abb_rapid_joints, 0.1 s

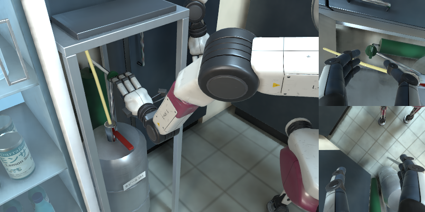R joints 170 10 -4 115 -11 -28 -89, 542 -305 654, -23 0 -97, 0 100 0, 126, tips 0 -75 145, 23 74 147, 0 74 147, -23 74 147. L joints 127 -10 20 67 -45 60 6, 816 -135 677, 63 -77 0, -8 -7 -99, 56, tips 0 38 145, 23 -36 147, 0 -36 147, -23 -36 147. Torso joints 8. Camera 622 587 1175, 8 -78 -62, -100 -9 -1
T_ROB_R: MoveAbsJ [169.6,9.6,-4.3,115.5,-11.4,-28.3,-89.1], vmax, fine, tool0;
T_ROB_R: g_MoveTo 126.1;
T_ROB_R: Set_thumb [0.0,-75.3,145.1];
T_ROB_R: Set_index [23.0,73.6,146.7];
T_ROB_R: Set_middle [0.0,73.6,146.7];
T_ROB_R: Set_ring [-23.0,73.6,146.7];
T_ROB_L: MoveAbsJ [126.9,-10.4,20.4,66.5,-44.9,60.2,5.8], vmax, fine, tool0;
T_ROB_L: g_MoveTo 56.3;
T_ROB_L: Set_thumb [0.0,37.9,145.0];
T_ROB_L: Set_index [23.0,-35.6,146.9];
T_ROB_L: Set_middle [0.0,-36.0,146.8];
T_ROB_L: Set_ring [-23.0,-36.2,146.8];
Set_torso [8.0];

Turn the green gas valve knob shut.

T_ROB_L: MoveAbsJ [124.7,-13.2,20.7,59.2,-44.7,56.0,8.0], vmax, fine, tool0;
T_ROB_L: g_MoveTo 34.6;
T_ROB_L: Set_thumb [0.0,25.8,145.0];
T_ROB_L: Set_index [23.0,-23.5,146.9];
T_ROB_L: Set_middle [0.0,-24.0,146.8];
T_ROB_L: Set_ring [-23.0,-24.1,146.8];
